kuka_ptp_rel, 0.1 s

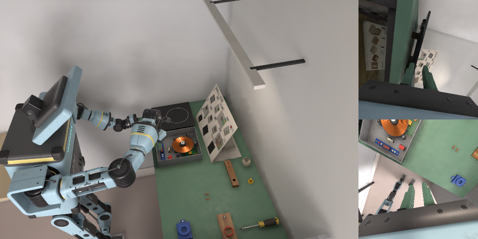R joints 100 4 -83 70 89 -98 23, 492 21 309, 1 0 -100, 68 -73 1, 20. L joints -1 51 -24 73 57 38 89, 440 527 39, 100 1 1, -1 2 100, 22. Torso joints 516. Base. Camera 530 -1022 1454, 6 73 -68, 98 -16 -8

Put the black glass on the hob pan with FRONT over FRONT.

R: PTP_REL {A1 0.00, A2 -0.02, A3 -0.01, A4 -0.07, A5 0.00, A6 0.01, A7 -0.05}
L: PTP_REL {A1 0.20, A2 -0.07, A3 -0.16, A4 -0.32, A5 -0.18, A6 0.09, A7 0.22}
